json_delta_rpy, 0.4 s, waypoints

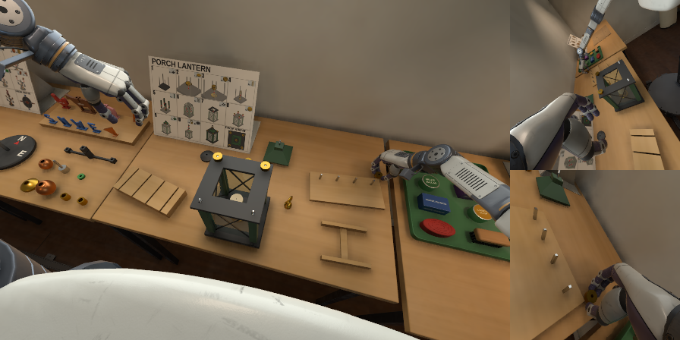R 670 -319 779, 0 0 -100, 77 63 0, 18, tips 15 29 124, 24 65 125, 6 60 125, -10 40 63, -21 39 57. L 425 394 1107, 0 0 -100, -25 97 0, 44, tips 15 -17 124, 24 -77 125, 6 -76 125, -10 -40 66, -21 -39 59. Base. Head 14 55. Camera 120 17 1455, 56 14 -82, 24 -97 0

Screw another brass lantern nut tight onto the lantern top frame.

{"right": {"position": {"x": 0.0, "y": -0.3, "z": 27.3}, "grip": 0.03, "thumb": {"thumb_x": 1.0, "thumb_y": 9.1, "thumb_z": -1.7}, "index": {"index_x": -0.9, "index_y": -7.3, "index_z": -0.9}, "middle": {"middle_x": 0.0, "middle_y": -4.2, "middle_z": -1.1}, "ring": {"ring_x": 0.0, "ring_y": 0.0, "ring_z": -3.8}, "little": {"little_x": 0.4, "little_y": 0.8, "little_z": -3.4}}, "left": {"position": {"x": -0.2, "y": -0.1, "z": -0.1}, "thumb": {"thumb_x": 0.1, "thumb_y": 0.2, "thumb_z": 0.0}, "index": {"index_x": 0.0, "index_y": -0.1, "index_z": 0.0}, "middle": {"middle_x": 0.0, "middle_y": -0.1, "middle_z": 0.0}, "ring": {"ring_x": 0.0, "ring_y": -0.1, "ring_z": -0.3}, "little": {"little_x": 0.1, "little_y": -0.3, "little_z": -0.4}}, "base": {"forward": 0.0, "left": 0.1, "turn_left": 0.0}}
